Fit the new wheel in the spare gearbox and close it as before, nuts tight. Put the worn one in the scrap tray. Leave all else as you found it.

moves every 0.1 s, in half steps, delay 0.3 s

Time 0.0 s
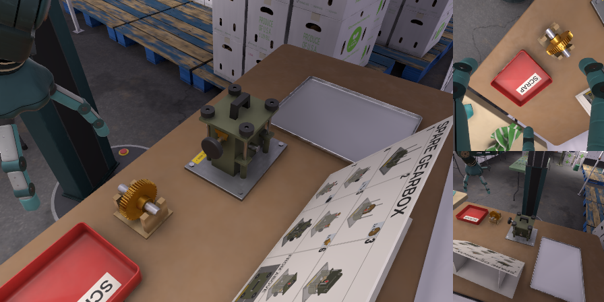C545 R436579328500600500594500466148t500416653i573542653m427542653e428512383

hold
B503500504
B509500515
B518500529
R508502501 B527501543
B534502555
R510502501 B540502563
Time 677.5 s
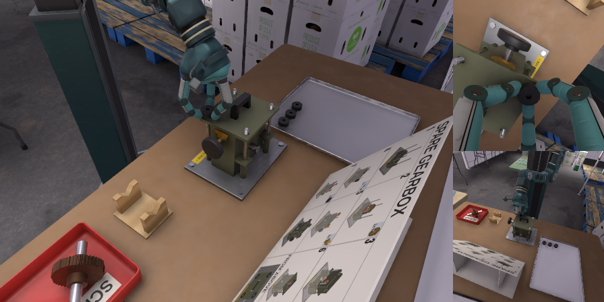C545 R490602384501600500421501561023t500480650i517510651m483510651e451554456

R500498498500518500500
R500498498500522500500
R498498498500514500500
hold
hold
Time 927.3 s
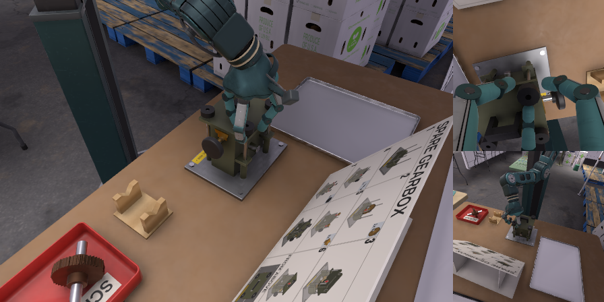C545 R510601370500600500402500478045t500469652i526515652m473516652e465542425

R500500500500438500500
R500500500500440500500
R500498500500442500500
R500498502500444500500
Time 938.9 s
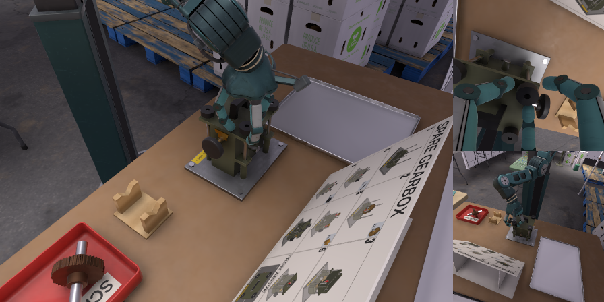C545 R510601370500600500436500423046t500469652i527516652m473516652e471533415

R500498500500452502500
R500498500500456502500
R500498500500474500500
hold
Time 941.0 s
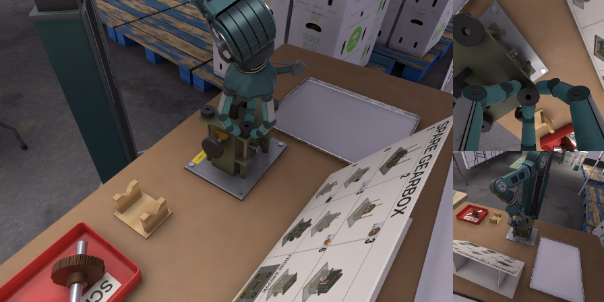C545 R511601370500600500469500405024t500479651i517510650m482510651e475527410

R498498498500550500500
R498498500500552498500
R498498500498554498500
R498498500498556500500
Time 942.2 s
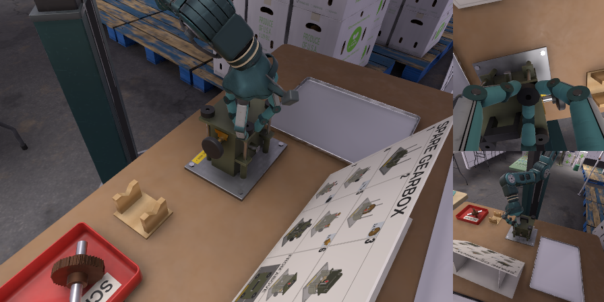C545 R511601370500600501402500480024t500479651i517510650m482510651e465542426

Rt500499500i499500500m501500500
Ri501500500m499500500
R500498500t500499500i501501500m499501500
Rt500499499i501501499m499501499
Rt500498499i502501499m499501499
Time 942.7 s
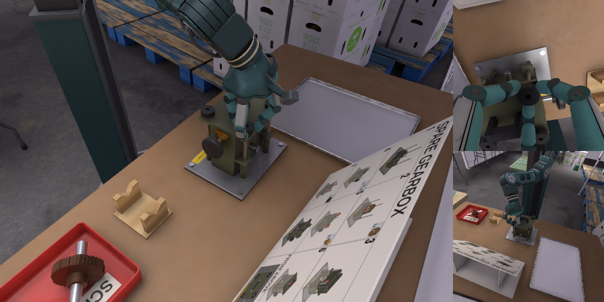C545 R511601370500600500402500480028t500477651i518511651m481511652e465542426

Rt500493501i506503501m494503500
Ri506504502
Ri506503502m495503501
Rt500497501
R498500500500494500500
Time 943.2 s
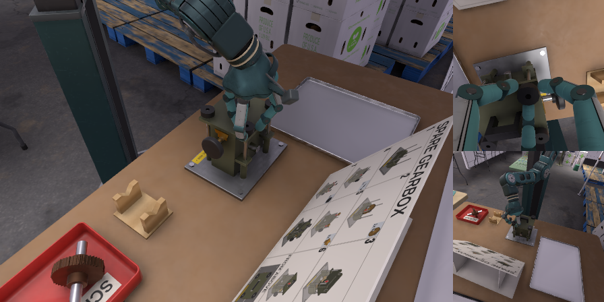C545 R511601370500600500402500480039t500472652i523513652m476514652e465542426

R498500500500480500500
R500500500500464500500
R500500500500446500500
R500500500500438500500
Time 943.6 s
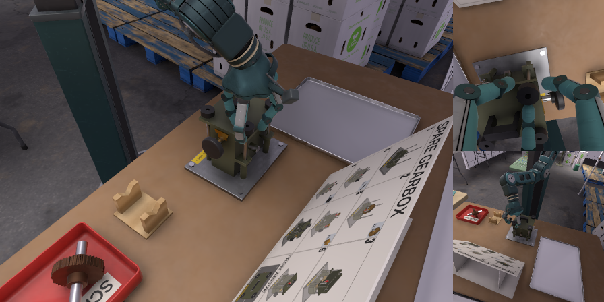C545 R510601370500600500404500473045t500469652i526515653m474515652e465541425

R500500500500440500500
R500500502500442502500
R500500502500444502500
R502500502500446500500
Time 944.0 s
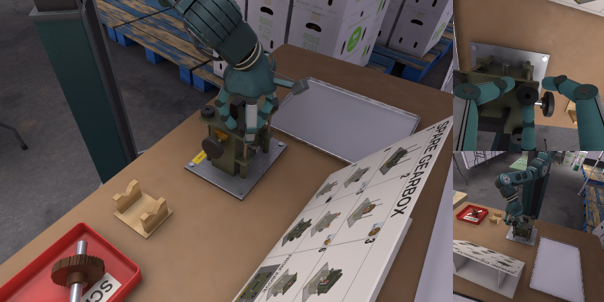C545 R510601370500600500424500435045t500469653i526515653m474515652e469536418

R500500502500448500500
R500498500500450500500
R500498500500452500500
R500498500500464502500
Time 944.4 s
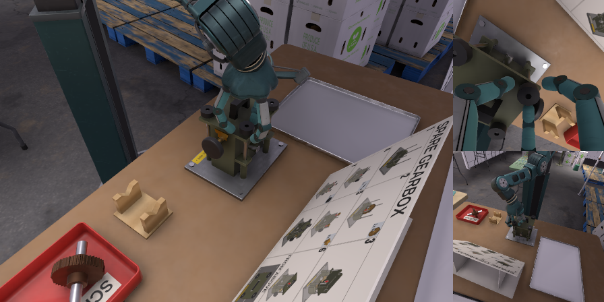C545 R510601370500600499457500410045t500469653i526515653m474515652e474529412

hold
hold
R500500502500500500500
hold
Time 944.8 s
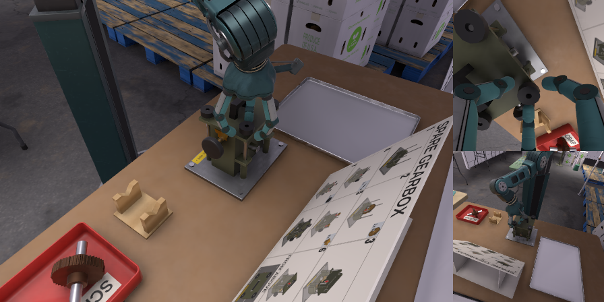C545 R510601370500600500482500402045t500469653i526515653m474515652e477524409

Rt500506500i495497500m504498500
Rt500511500i490494500m509495500
Rt500512500m510494500
Rt500504499i495497498m504498499
Rt500510495i486492492m513492493
R498500500t500518490i476486485m523487486
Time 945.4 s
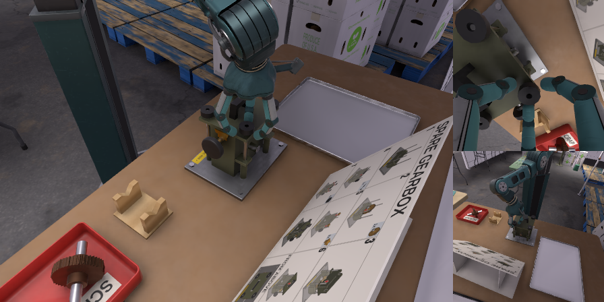C545 R511601370500600500482500402032t500476653i521512653m478512652e477524409

Rt500521489i472484482m527485483
Rt500521489i472484482m526485483
R500498500500510500500m526485483
R500498500500528500500t500522488i472484481m527485482
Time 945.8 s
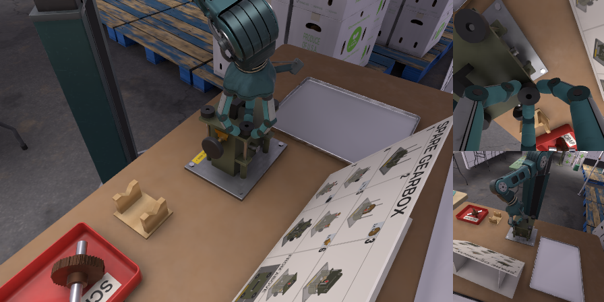C545 R510601370500600500482500402025t500480651i518510652m482510651e477524409

R500498500500540500500
R500498500500544500500i471483480m528484481
R500498500500546498500t500523487
R498498500500548498500i470483479
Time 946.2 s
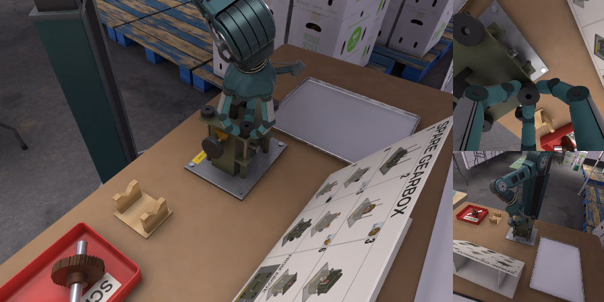C545 R510601370500600500468500405024t500480651i518510651m482510651e475527410

R498498500500548500500
R500498500500550500500
R500498500498554500500
R498498500498554500500
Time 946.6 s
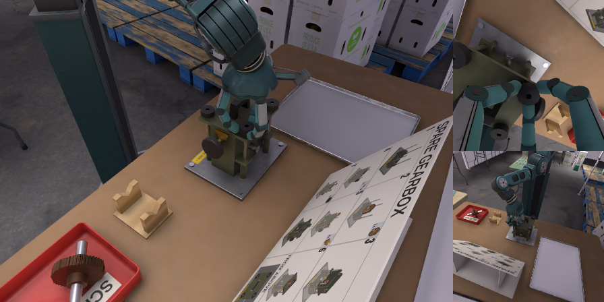C545 R510601370500600500437500422024t500480651i518510651m482510651e470533416

R498498500500558498500
R500500500500562498500
R500498500500548500500
R500498500500522500500
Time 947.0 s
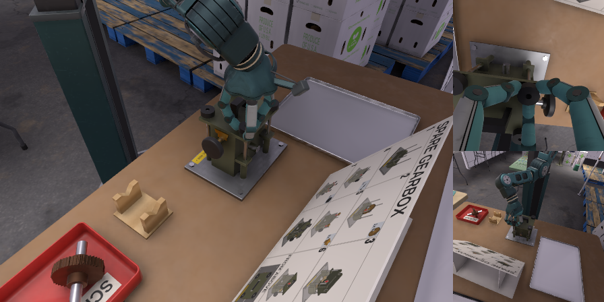C545 R510601370500600500411500454024t500480651i518510651m482510651e466540423

hold
hold
hold
hold
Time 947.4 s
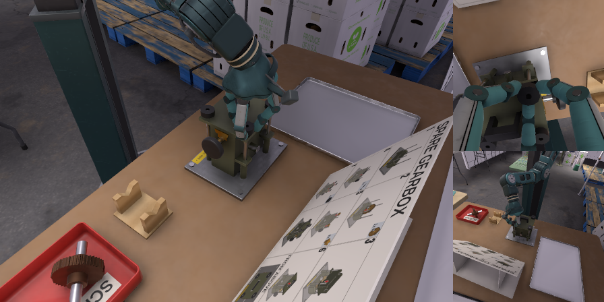C545 R510601370500600501402500480024t500480651i518510651m482510651e465542426

hold
R500496500
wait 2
Rt500512495i484490492m515491492
Rt500499500i499500500m501500500
Ri501500500m499500500
Rt500499500i501501500m499501500
Rt500499499i501501499m499501499
Rt500498499i502501499m499501499
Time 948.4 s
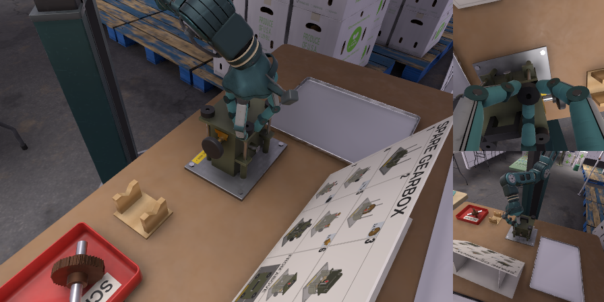C545 R510601370500600500402500480027t500478652i519511652m481511652e465542426

Rt500492500i507504500m494504500
hold
Rt500494501m495503501
hold
R498500502500494500500
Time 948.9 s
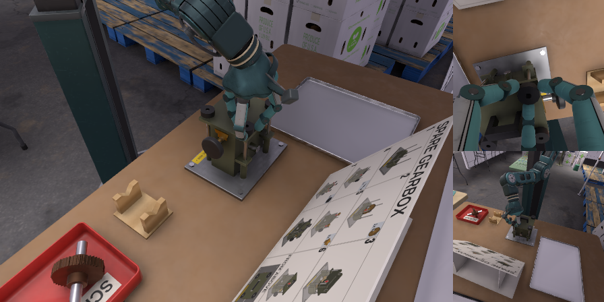C545 R511601370500600500402500480037t500473651i523513652m477513651e465542426

R498500502500480500500
R500500500500462500500
R500500498500446500500
R500500498500440500500
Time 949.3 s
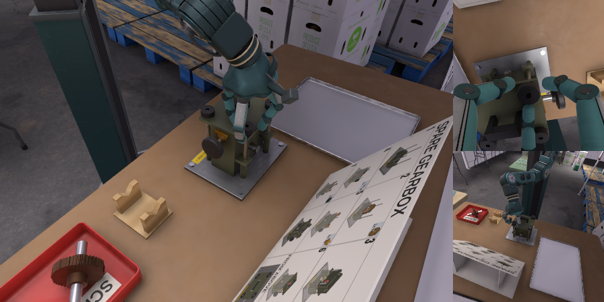C545 R510601370500600500403500476045t500469652i527515652m473515652e465542425

R500500498500440500500
R500500500500442502500
R500498502500444502500
R502498502500446500500
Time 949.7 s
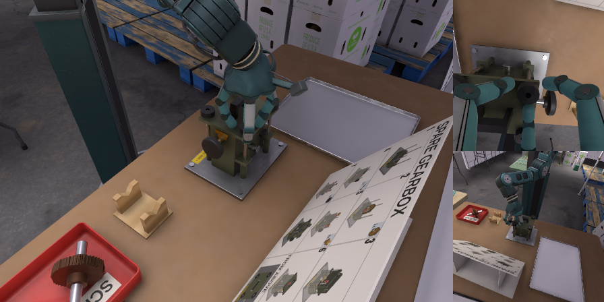C545 R510601370500600500420500440045t500469652i527515652m473515652e469536418

R500498502500448500500
R500500500500450500500
R500500498502452500500
R500498500502464502500
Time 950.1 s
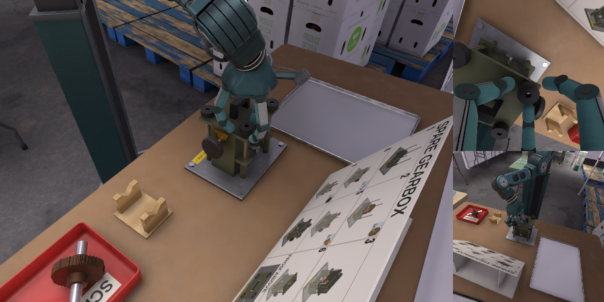C545 R510601370500600499453500412045t500469652i527515652m473515652e473529412

R500498500500484502500
hold
R500500502
hold
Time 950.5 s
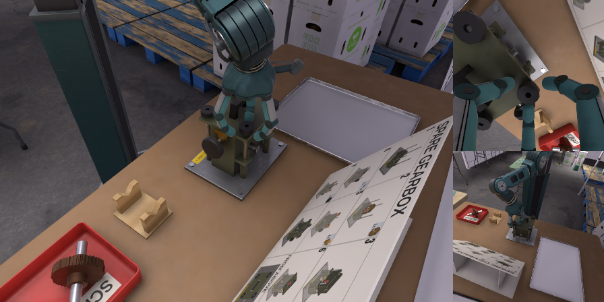C545 R510601370500600500481500402045t500469652i527515652m473515652e477523408

hold
hold
hold
R500502500
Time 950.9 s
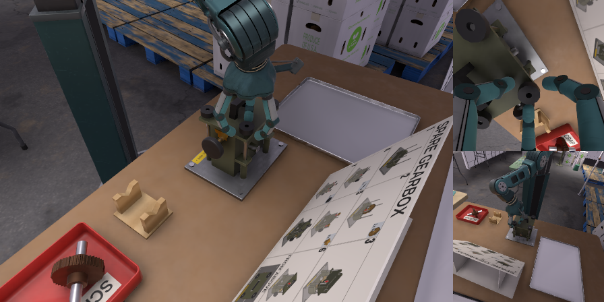C545 R510601370500600500482500402045t500469652i527515652m473515652e477523408

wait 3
Rt500505500i496497500m504498500
Rt500510500i491495500m509495500
Rt500511500i490494500m510494500
Rt500502500i496498499m504498499
